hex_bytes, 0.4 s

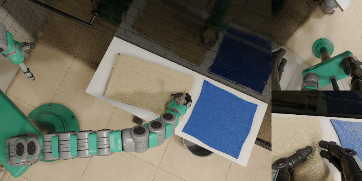R 249 1137 200, 46 63 63, 87 -17 -46, 14, tips 0 -18 145, 12 12 147, -12 15 147. L -463 927 315, 0 100 0, 28 0 -96, 126, tips 0 75 145, 12 -74 147, -12 -74 147. Camera 2175, 0 98 20, 100 0 0

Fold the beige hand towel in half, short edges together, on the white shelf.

80E8037F672E82970CFFF8008438068007B98028007BB808800801800800800801000800800800800800800800800800
